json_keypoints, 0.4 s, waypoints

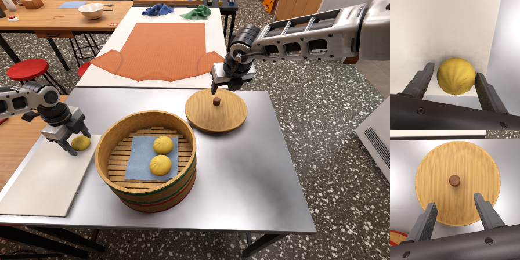R 615 -75 940, 43 11 -90, 25 -97 1, 60. L 476 405 807, 0 0 -100, 98 -19 0, 66. Base. Head 2 50. Camera 117 3 1322, 64 2 -77, 3 -100 0
{"right": {"points": [563.4, -87.4, 1047.6, 604.8, -36.0, 939.6, 625.0, -113.7, 940.2]}, "left": {"points": [476.5, 405.3, 927.0, 518.4, 396.6, 806.9, 433.7, 413.0, 807.1]}, "base": [0.0, 0.0, 0.000], "head": [0.034, 0.874]}

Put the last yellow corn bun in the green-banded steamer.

{"right": {"points": [563.5, -86.7, 1048.1, 604.9, -35.2, 940.1, 625.0, -112.9, 940.7]}, "left": {"points": [477.1, 404.8, 927.8, 516.2, 396.7, 807.7, 437.4, 412.0, 807.9]}, "base": [-0.3, 0.0, 0.000]}
